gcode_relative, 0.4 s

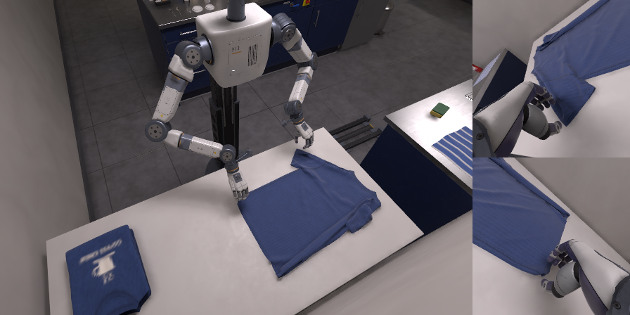R 476 -195 74, 0 0 -100, 100 0 0, 39, tips 15 20 124, 22 74 126, 4 73 125, -12 74 122, -28 76 109. L 366 242 72, 0 0 -100, -94 -34 0, 38, tips 15 -21 124, 21 -73 125, 4 -74 126, -13 -74 122, -28 -76 109. Base. Camera 996 -490 1183, -52 27 -81, 46 89 0

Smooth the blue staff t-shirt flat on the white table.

T1 G91 G1 X-0.5 Y2.6 Z-8.1 A0.0 B0.0 C0.0 S37.3
T1 M100 (index) -0.9 -0.4 0.0
T2 G91 G1 X1.0 Y-1.1 Z-6.9 A0.0 B0.0 C0.0 S36.9
T2 M100 (middle) 0.0 1.0 0.0
